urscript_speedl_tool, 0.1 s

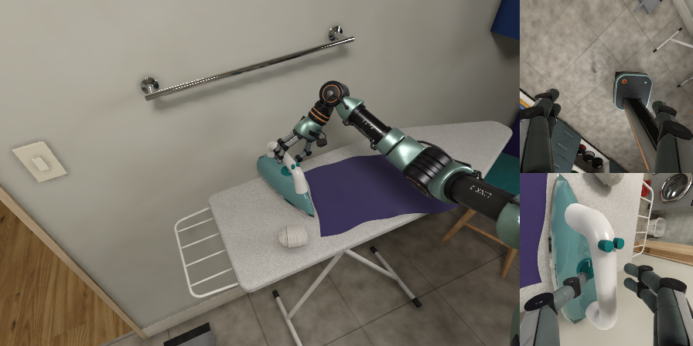R 13 625 725, -61 77 -20, -68 -64 -36, 50, tips 0 -34 146, 12 33 147, -12 33 147. L -30 553 -169, 0 100 0, 39 0 92, 126, tips 0 75 145, 12 -74 147, -12 -74 147. Camera 1635, -8 68 73, 99 11 0

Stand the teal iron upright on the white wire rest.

speedl(in_tool([-0.001, -0.005, 0.010, 0.00, 0.00, 0.00]), a=5) # right
rq_move(154) # right
set_thumb([0.000, 0.000, 0.000]) # right
set_index([0.000, 0.000, 0.000]) # right
set_middle([0.000, 0.000, 0.000]) # right
speedl(in_tool([0.000, 0.000, 0.000, 0.00, 0.00, 0.00]), a=5) # left
rq_move(0) # left
set_thumb([0.000, 0.000, 0.000]) # left
set_index([0.000, 0.000, 0.000]) # left
set_middle([0.000, 0.000, 0.000]) # left
